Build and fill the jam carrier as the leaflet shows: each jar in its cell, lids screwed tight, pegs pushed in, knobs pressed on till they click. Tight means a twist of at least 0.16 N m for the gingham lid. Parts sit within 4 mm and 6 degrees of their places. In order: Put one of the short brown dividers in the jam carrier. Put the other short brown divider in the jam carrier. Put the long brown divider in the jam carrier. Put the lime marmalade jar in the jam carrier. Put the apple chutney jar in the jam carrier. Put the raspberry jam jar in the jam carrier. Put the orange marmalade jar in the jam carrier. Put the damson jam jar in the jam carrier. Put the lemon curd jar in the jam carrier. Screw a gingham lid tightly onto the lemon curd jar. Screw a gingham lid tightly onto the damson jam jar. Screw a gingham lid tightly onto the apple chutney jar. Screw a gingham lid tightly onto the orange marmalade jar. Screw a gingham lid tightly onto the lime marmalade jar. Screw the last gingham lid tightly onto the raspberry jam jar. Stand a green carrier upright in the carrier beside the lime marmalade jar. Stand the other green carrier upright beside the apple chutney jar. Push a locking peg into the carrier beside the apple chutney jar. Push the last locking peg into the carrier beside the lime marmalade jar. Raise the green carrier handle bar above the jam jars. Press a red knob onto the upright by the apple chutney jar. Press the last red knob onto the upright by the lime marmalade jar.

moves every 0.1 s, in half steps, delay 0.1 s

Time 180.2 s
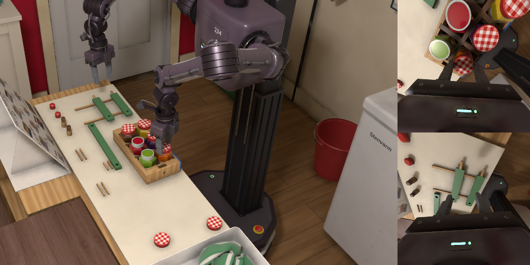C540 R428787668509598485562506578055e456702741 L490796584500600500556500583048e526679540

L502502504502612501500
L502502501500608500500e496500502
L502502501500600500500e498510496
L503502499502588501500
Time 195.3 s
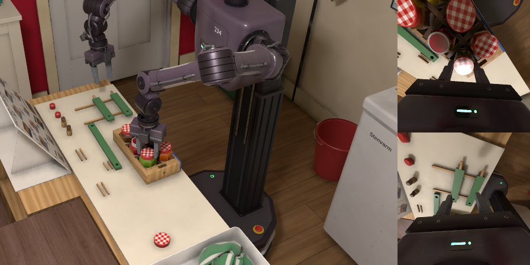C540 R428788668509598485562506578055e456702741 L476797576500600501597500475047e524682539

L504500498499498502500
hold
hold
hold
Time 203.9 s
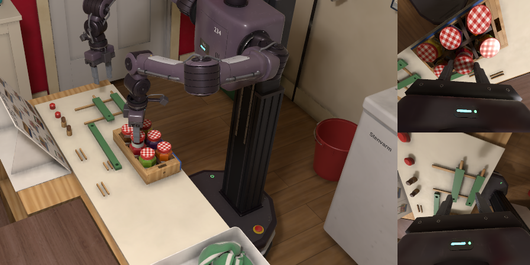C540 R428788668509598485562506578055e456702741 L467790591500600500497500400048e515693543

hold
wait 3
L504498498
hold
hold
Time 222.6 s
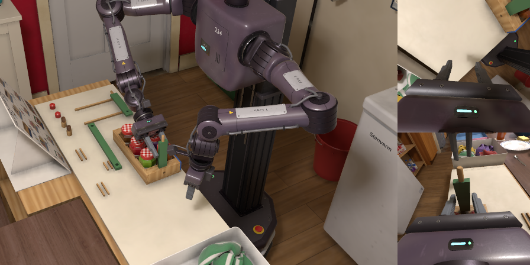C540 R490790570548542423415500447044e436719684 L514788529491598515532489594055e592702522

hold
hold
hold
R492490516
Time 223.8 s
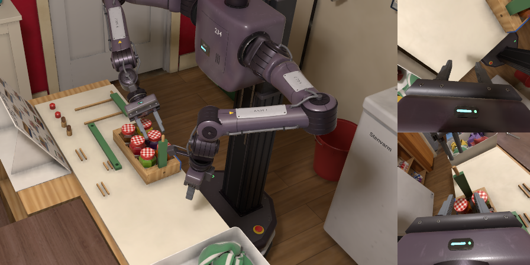C540 R481781586545550426411533468048e437710704 L514788529491598515532489594055e592702522

R454508603558554444500
R455514601558558447500
R453514600557560448500
R454518603556564450500
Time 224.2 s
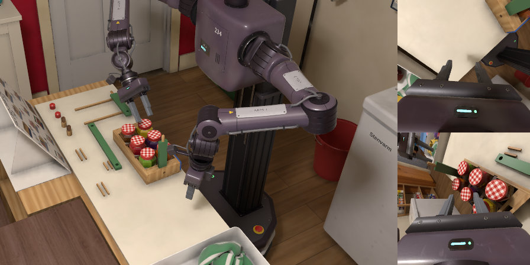C540 R471782609540563433433570526046e444706724 L514788529490598515532489594055e592702522

R454522603555566452500
R452524605553570455500
R451526604552572457500e540502546
R454530603550574460500e538502537
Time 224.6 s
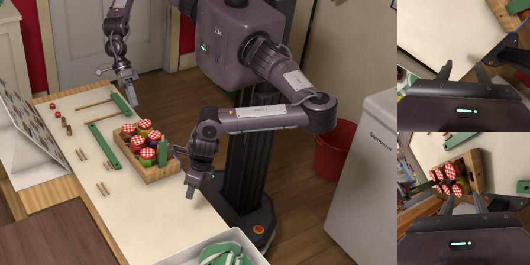C540 R460787631534575443487564576046e455708740 L514788529491598515532489594055e592702522

R454532603549576462500
R452536605547580465500
R453540600545580469500
R460542588537570474500
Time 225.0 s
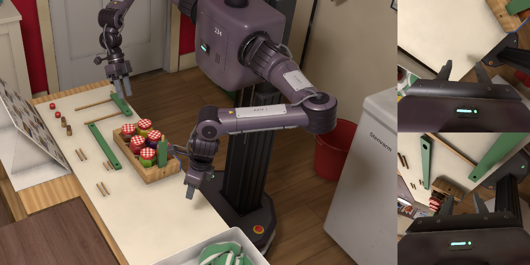C540 R450794653527585454550528582046e464710748 L514788529491598515532489594055e592702522

R468542572529556480500
R479536550521538489500
R488526528512522496500
R495518511505510499500
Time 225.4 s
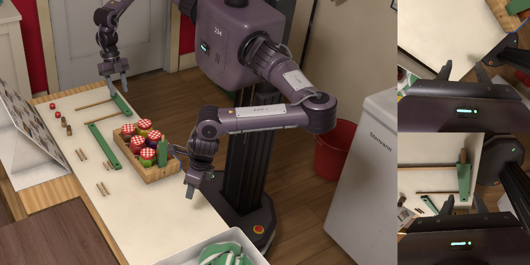C540 R442803669523590463583502555046e467711751 L514788529491598515532489594055e592702522

R500510504
R501504503
R502500501500500500500
hold
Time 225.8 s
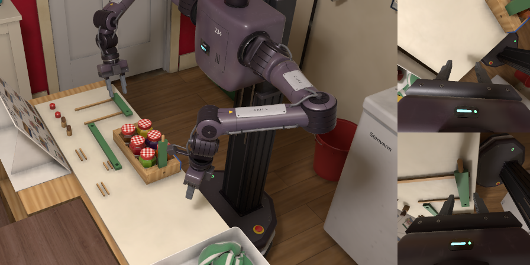C540 R441805670522591464586500552046e467711750 L514788529491598515532489594055e592702522

hold
hold
R502500501
R503500499
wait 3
R503516499
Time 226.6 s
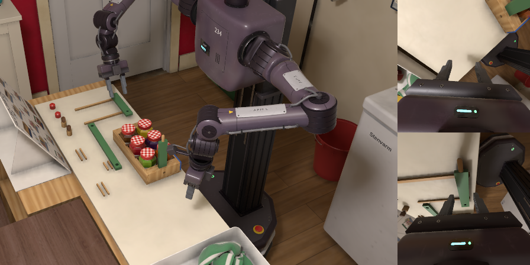C540 R442806670522591464586500552046e467711750 L514788529491598515532489594055e592702522

R503534499
R502536501
R500528500
R502518501
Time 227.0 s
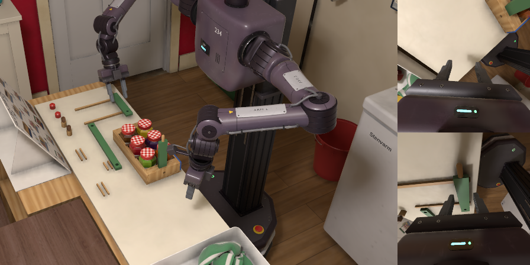C540 R442812670522591464586500552046e463711748 L514788529491598515532489594055e592702522

R502510501
R502504501
hold
hold
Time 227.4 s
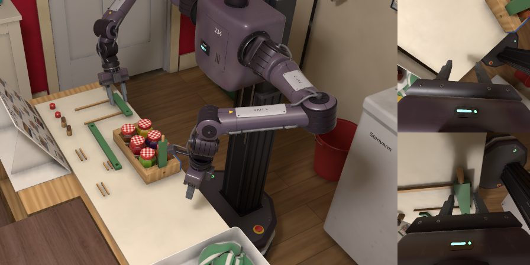C540 R442814670522591464586500552046e463711747 L514788529491598515532489594055e592702522

R502498501500500500460
R502498501500500500460
R502498501500500500460
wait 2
R500500500500500500466
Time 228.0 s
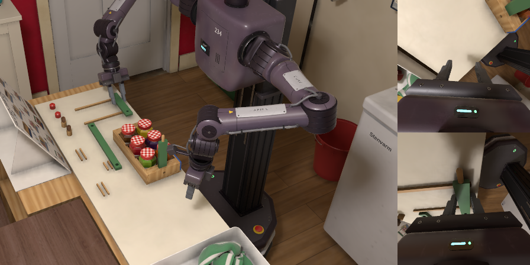C540 R442814670522591464586500552030e463711747 L514788529491598515532489594055e592702522

hold
hold
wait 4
R503486499499498502500
R503472495495490504500
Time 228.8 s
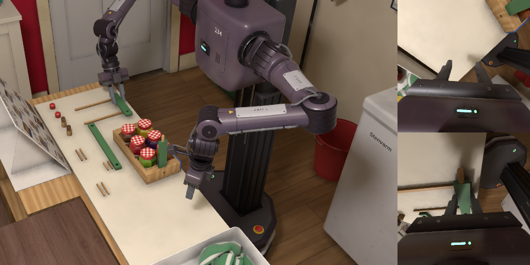C540 R442814670522591464586500552029e463711747 L514788529491598515532489594055e592702522

R509464482486470508500
R514460466476448516500
R517456457467432524500
R519454450459424529500
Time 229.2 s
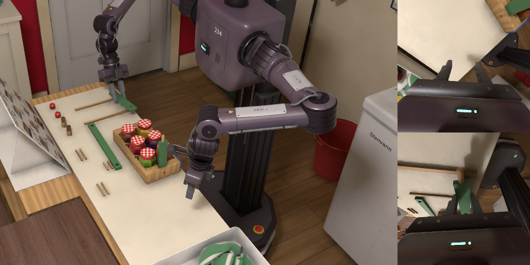C540 R443807666524588460571512569029e464711748 L514788529491598515532489594055e592702522

R521454447455422531500
R521454447453422535500
R521456447453424539500
R519456446452428541500
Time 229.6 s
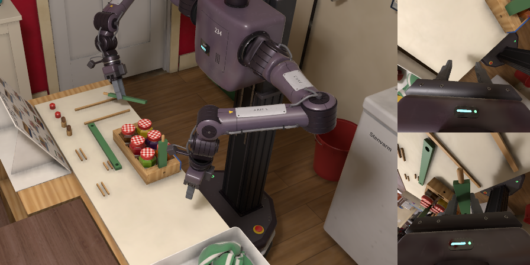C540 R447797654531580449515549586029e463711748 L514788529491598515532489594055e592702522

R520458449448430543500
R520458449447432545500
R520458449446434547500
R518460448444438550500
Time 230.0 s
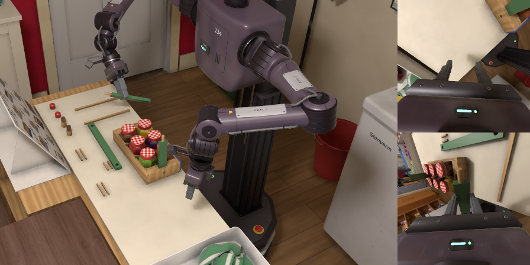C540 R451788642538569438454572553029e462710746 L514788529491598515532489594055e592702522

R518460448443442552500
R520462449443444554500
R520462449441448558500
R519466450439452557500e481494481
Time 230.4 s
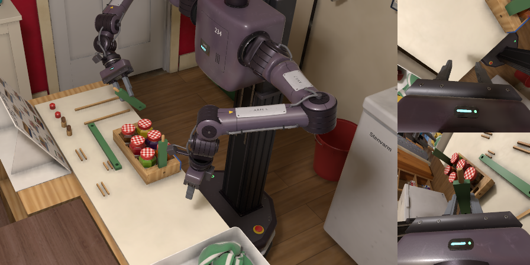C540 R455779630543557430417555493029e458710743 L514788529491598515532489594055e592702522

R517474457445458551500
R512482465454468545500
R508500479472480527500
R504514493488492512500
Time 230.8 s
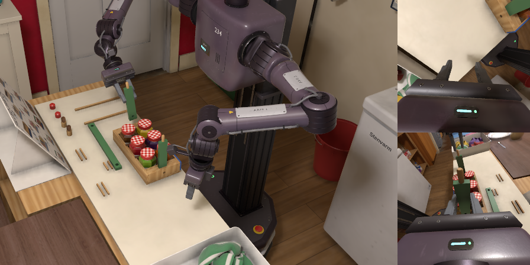C540 R458774620547544424413508451029e455710740 L514788529491598515532489594055e592702522

R503516499
R503510502499500502500
hold
hold
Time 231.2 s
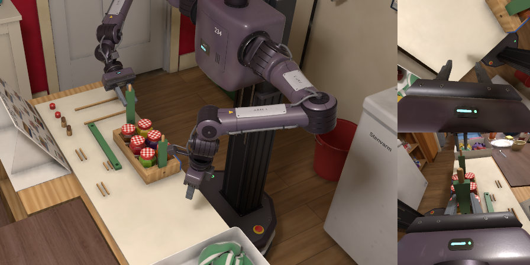C540 R459777619548542423415500447029e453710738 L514788529491598515532489594055e592702522

hold
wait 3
R502500501498500499500
R499502502497500498500
R499502502497500498500
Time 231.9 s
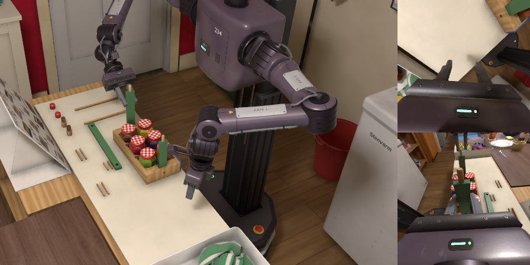C540 R459777619548542423415500447029e453711738 L514788529491598515532489594055e592702522

hold
R502502501
R502506501
R502510501
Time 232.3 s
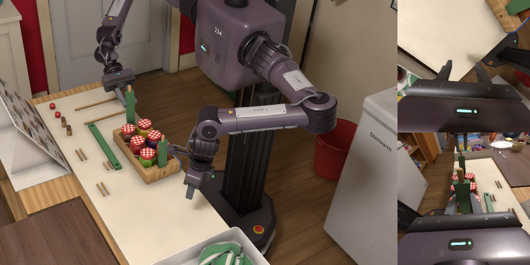C540 R459778619548541422415500447029e453711738 L514788529491598515532489594055e592702522

R501510503
R501510503
R503510502
R503512502
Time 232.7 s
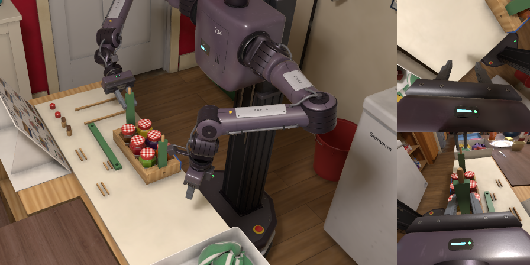C540 R459780619548540422415500447029e452711737 L514788529491598515532489594055e592702522

R502512501
R500510500
R502510501
R502510501
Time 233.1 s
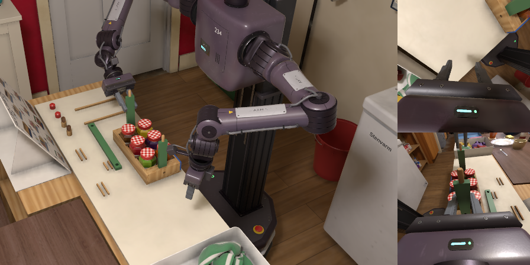C540 R459783619548541422415501447029e451712736 L514788529491598515532489594055e592702522

R502510501
R502510501
R502510501
R502510501
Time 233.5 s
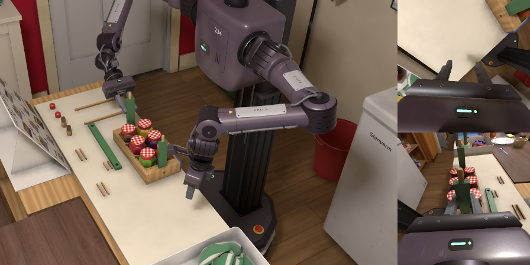C540 R459785619548541422415500447029e451713735 L514788529491598515532489594055e592702522

R502510501
R502510501
R500510500
R500508500
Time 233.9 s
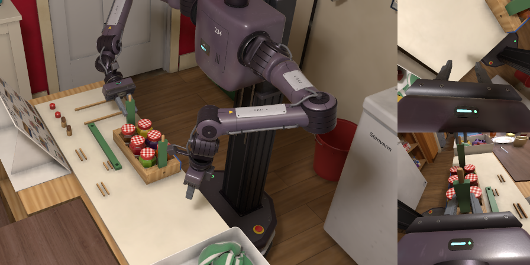C540 R459788619548541422415500447029e450714734 L514788529491598515532489594055e592702522

R502508501
R502506501
hold
hold
R502502501500500500515
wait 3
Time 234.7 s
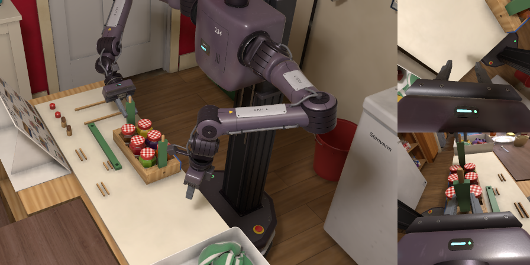C540 R459789619548540422415500447029e450714733 L514788529491598515532489594055e592702522

hold
hold
R502498501
hold
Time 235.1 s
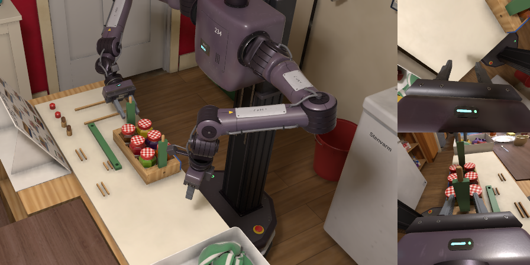C540 R459790619548541422415500447044e450714733 L514788529491598515532489594055e592702522

hold
hold
R490490517
R481482531500500500488
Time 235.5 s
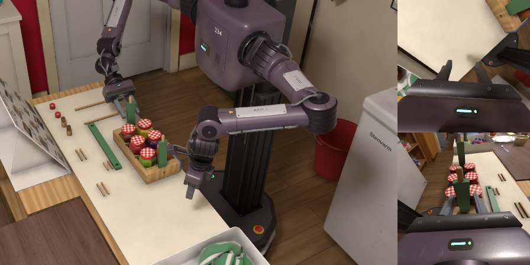C540 R459790619548541422415500447044e450714733 L514788529491598515532489594055e592702522

R476482528503500507500
R473486517509498515500
R455496508523498531500
R435506507536496545500
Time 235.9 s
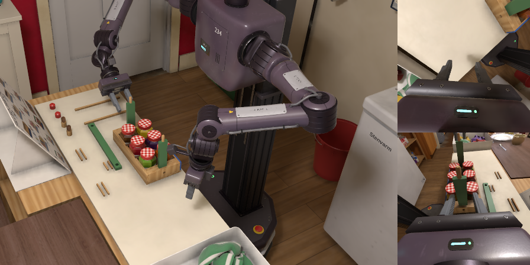C540 R454786624546546424415497447036e453712737 L514787529491598515532489594055e592702522

R422514509542492554500e468458457
R416518512544490558500e462452444
R412518514548490560500e460454424
R412520514552490557500e458452408
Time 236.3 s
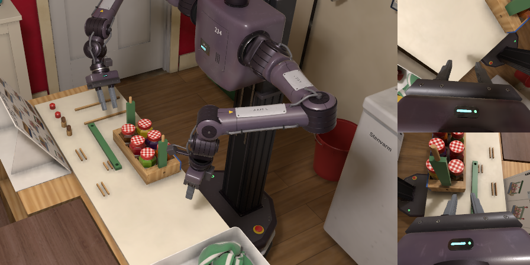C540 R437789626525579444422482440032e447704730 L514788529491598515532489594055e592702522

R410520513553488556500
R409518515554486554500
R411518516555486552500
R411518516556486551500e480496364
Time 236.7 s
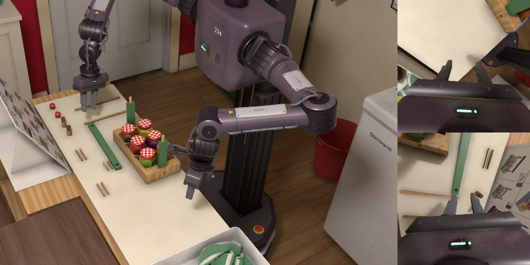C540 R414794629485598486439480423032e438692701 L514788529491598515532489594055e592702522

R415520516556488546500
R424520512552490541500
R445516509540492531500
R466514505525494520500
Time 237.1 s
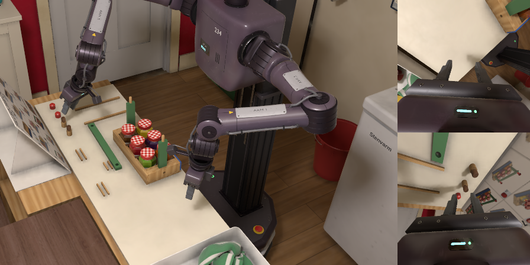C540 R396798632455587520451495413032e438695675 L514788529491598515532489594055e592702522

R482512506514498511500
R494510506507500504500
hold
hold
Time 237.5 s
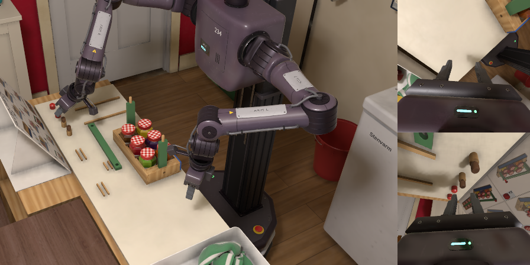C540 R393800632449581528453500412032e438698670 L514788529490598515532489594055e592702522

hold
R501500503
hold
R500500504
R500502504
hold
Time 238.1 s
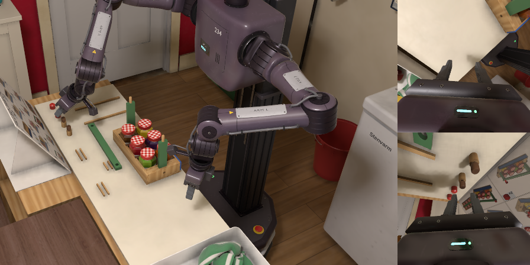C540 R393801632449581528453500412032e438698670 L514788529490598515532489594055e592702522

hold
hold
hold
hold
R501498503
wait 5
R502514504499498502500
R502528504
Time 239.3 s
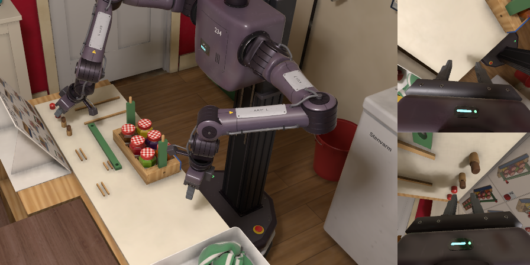C540 R392801633449581528453500412032e438698670 L514788529491598515532489594055e592702522

R502530504
R502522501
R501514503
R501506503
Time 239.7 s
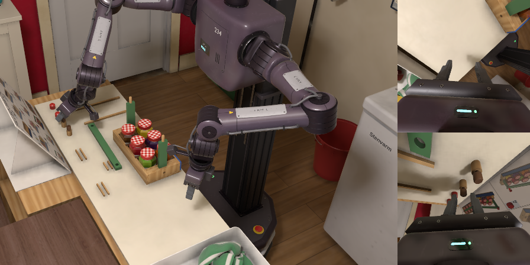C540 R393807633448581527453500412032e438702669 L514788529491598515532489594055e592702522

R502502501
hold
hold
R501500503500500500468
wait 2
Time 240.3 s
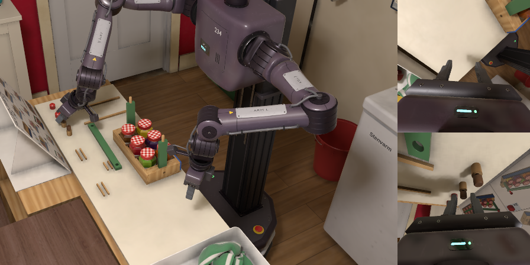C540 R393808633448581527453500412032e438702668 L514788529490598515532489594055e592702522

hold
hold
hold
hold
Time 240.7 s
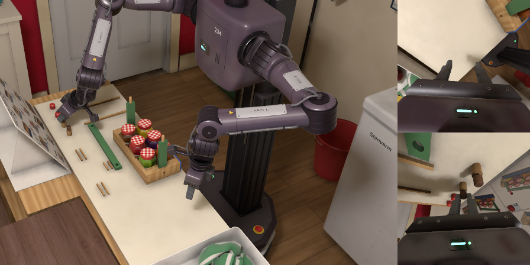C540 R393808633448581527453500412015e438703668 L514788529490598515532489594055e592702522

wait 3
R501484503
R501470503
R503466502
R507470504497502498500
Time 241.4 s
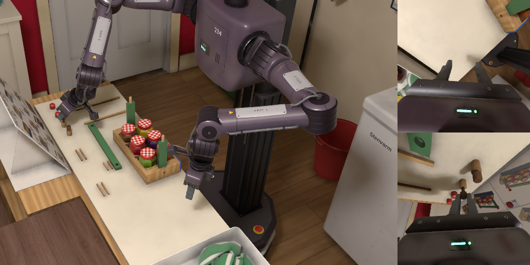C540 R393804633448581527453500412015e438699670 L514788529491598515532489594055e592702522

R525480506484504488500
R546494505470508477500
R570508505454512465500
R587516507445514455500
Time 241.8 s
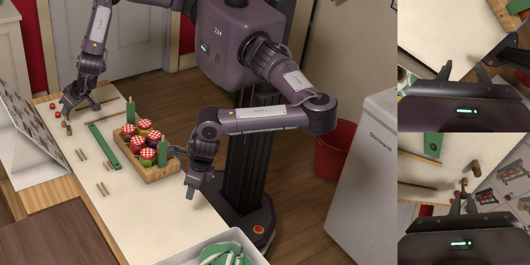C540 R398801633456588519450494414015e437696679 L514788529490598515532489594055e592702522

R594516504441516450500
R595516502442518446500
R597516503445518445500
R597516503447516442500
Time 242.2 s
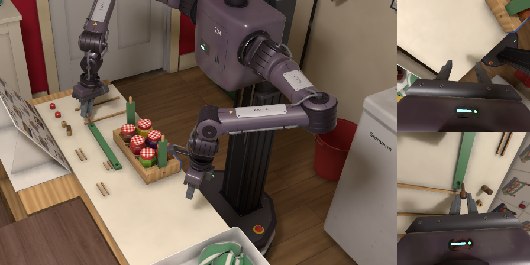C540 R418804634491598482435480427015e439701711 L514788529490598515532489594055e592702522

R594516504448516440500
R592516507452514440500
R585516507457512443500
R571516506465510450500
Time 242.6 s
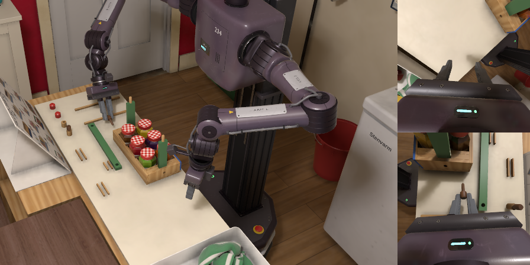C540 R439808634527580446419488442015e447711730 L514788529490598515532489594055e592702522

R549514500478506468500
R529510492489502484500
R518506490
R509502494e494498491
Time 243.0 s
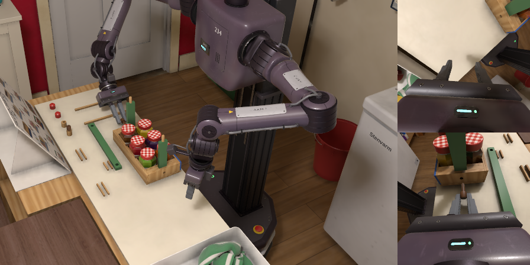C540 R450811634542559432415500447015e449717733 L514788529491598515532489594055e592702522

R504500498
hold
hold
R502498501
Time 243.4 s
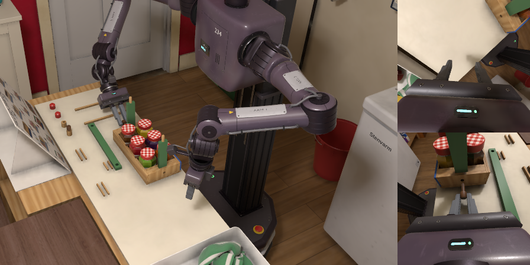C540 R451811633542559431415500447015e449717732 L514788529491598515532489594055e592702522

hold
hold
hold
R501498498
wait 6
R503498502
R504498500
